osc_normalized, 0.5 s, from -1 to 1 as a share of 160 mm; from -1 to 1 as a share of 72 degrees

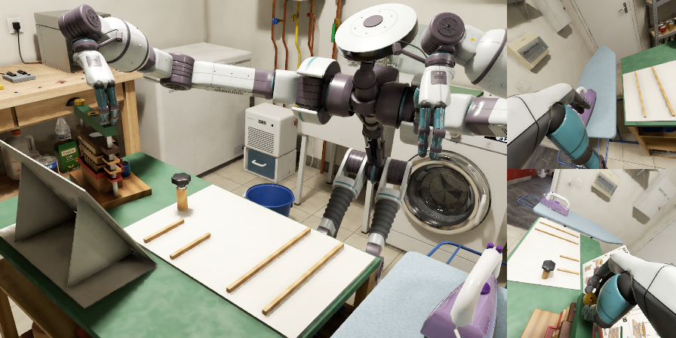R 778 -517 268, 0 0 -100, 56 83 0, 21, tips 21 37 153, 34 78 154, 9 78 154. L 515 252 286, 0 0 -100, -94 -34 0, 119, tips 21 14 152, 30 -130 154, 6 -130 154. Camera 1583 394 684, -78 -44 -44, -50 87 3

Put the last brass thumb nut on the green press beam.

[-0.007, 0.005, 0.005, -0.002, 0.004, -0.700, 0.89, -0.004, -0.023, 0.008, 0.000, 0.000, 0.000, 0.000, 0.000, 0.000, 0.000, 0.002, 0.000, 0.000, 0.000, 0.000, -1.00, 0.000, 0.000, 0.000, 0.000, 0.000, 0.000, 0.000, 0.000, 0.000]
